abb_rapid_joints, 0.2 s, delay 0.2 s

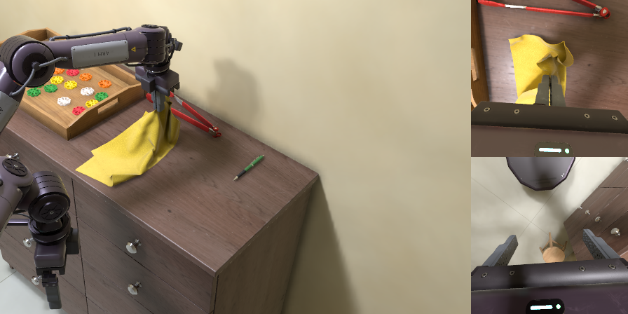R joints 150 10 -100 112 -63 54 -160, 304 44 156, 0 0 -100, 0 100 0, 110. L joints -36 147 -13 57 -49 65 -33, 508 615 126, 5 7 -100, 73 -69 -1, 2. Torso joints 561. Camera 460 -672 1079, 16 74 -65, 99 -13 9
T_ROB_R: MoveAbsJ [150.1,10.1,-100.2,112.1,-62.9,54.3,-159.7], vmax, fine, tool0;
T_ROB_R: g_MoveTo 110.0;
T_ROB_L: MoveAbsJ [-35.9,146.8,-13.1,57.4,-49.4,64.5,-32.7], vmax, fine, tool0;
T_ROB_L: g_MoveTo 2.0;
Set_torso [561.5];

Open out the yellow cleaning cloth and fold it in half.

T_ROB_R: MoveAbsJ [150.1,10.0,-100.2,112.1,-62.9,54.4,-159.6], vmax, fine, tool0;
T_ROB_L: MoveAbsJ [-41.5,146.6,5.3,52.7,-59.7,55.0,-30.6], vmax, fine, tool0;
T_ROB_L: g_MoveTo 0.0;
